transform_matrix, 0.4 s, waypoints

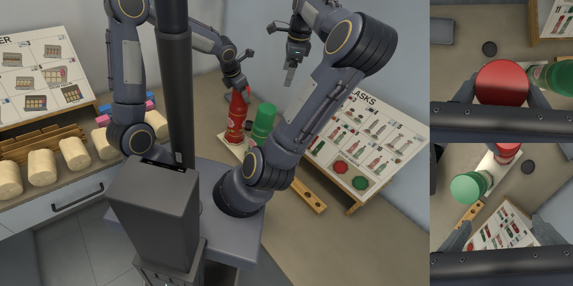R 434 -213 396, 1 0 -100, 100 9 1, 100. L 449 -62 268, 28 -31 -91, -74 -67 0, 69. Base. Camera -345 -141 819, 67 15 -73, 26 -96 4
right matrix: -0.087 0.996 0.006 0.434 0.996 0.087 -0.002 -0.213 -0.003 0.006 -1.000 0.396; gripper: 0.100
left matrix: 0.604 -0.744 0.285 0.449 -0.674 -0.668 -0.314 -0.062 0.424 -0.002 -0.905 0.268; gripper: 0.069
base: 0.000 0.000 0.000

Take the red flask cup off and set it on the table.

right matrix: -0.087 0.996 -0.004 0.434 0.996 0.087 -0.001 -0.212 -0.001 -0.004 -1.000 0.396
left matrix: 0.604 -0.744 0.285 0.448 -0.674 -0.668 -0.315 -0.061 0.425 -0.002 -0.905 0.308; gripper: 0.059
